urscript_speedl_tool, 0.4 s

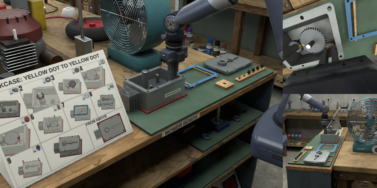R 124 555 1174, 0 100 1, 75 0 66, 12. Base. Camera 653, 0 48 88, 100 0 0

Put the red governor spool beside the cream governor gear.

speedl(in_tool([0.000, 0.000, -0.002, 0.01, 0.01, 0.00]), a=5)
rq_move(193)
set_base([0.000, 0.000, 0.000])
